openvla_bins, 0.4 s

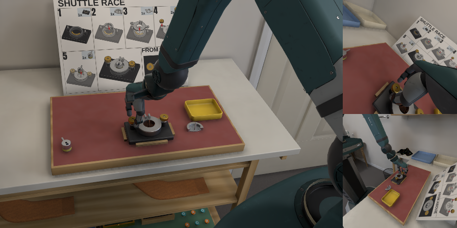R -104 10 963, -19 80 57, -44 -59 68, 21, tips 15 22 124, 15 72 125, 6 43 74. Base. Camera 689, 9 -78 -62

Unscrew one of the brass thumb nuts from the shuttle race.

129 128 128 110 144 200 54 128 128 128 128 128 128 128 128 128 128 128 128
